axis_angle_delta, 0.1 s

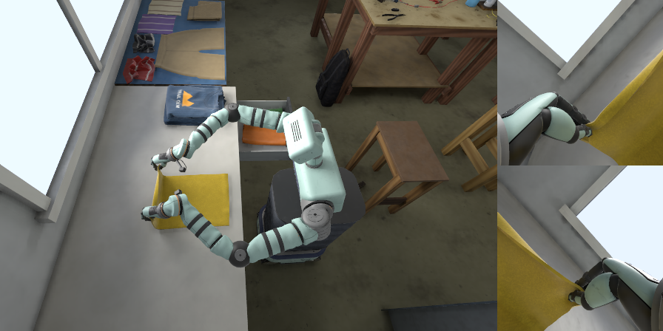R 772 -108 912, 35 0 -94, 94 1 35, 0, tips 13 32 104, 17 40 105, 3 39 106. L 772 132 914, 27 0 -96, -96 0 -27, 0, tips 13 -32 105, 19 -42 106, 3 -39 105. Base. Camera 451 524 1932, -9 -53 -85, -100 7 6

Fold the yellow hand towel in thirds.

right position: -2.2 0.0 0.3; rotation: 0.00 0.99 0.13 0.3; thumb: 0.4 3.5 -2.0; index: -0.2 -2.3 -1.4; middle: 0.1 -1.3 -0.9
left position: -2.2 -0.1 0.3; rotation: 0.00 1.00 0.00 2.5; thumb: 0.4 -3.6 -2.1; index: -0.4 2.6 -1.5; middle: 0.1 1.2 -0.7
base: 0.0 0.0 0.0
